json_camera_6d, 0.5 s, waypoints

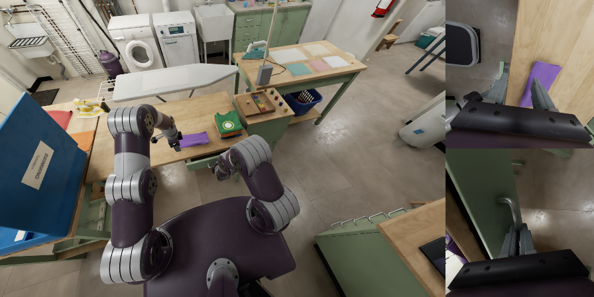R -42 117 1037, -20 -12 97, 22 96 17, 10. L -264 -17 864, -4 43 90, -28 -87 41, 50. Base. Camera 1642, 0 -55 -83
{"right": {"position": [-0.042, 0.117, 1.037], "rotation": [0.956, -0.244, 0.162, 0.217, 0.962, 0.167], "gripper": 0.010}, "left": {"position": [-0.264, -0.017, 0.864], "rotation": [-0.958, 0.237, -0.159, -0.283, -0.869, 0.407], "gripper": 0.050}, "base": [0.000, 0.000, 0.000]}

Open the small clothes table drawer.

{"right": {"position": [-0.015, 0.191, 0.989], "rotation": [0.957, -0.242, 0.162, 0.216, 0.963, 0.164], "gripper": 0.005}, "left": {"position": [-0.263, -0.017, 0.863], "rotation": [-0.958, 0.237, -0.159, -0.282, -0.869, 0.406], "gripper": 0.050}, "base": [0.000, 0.000, 0.000]}
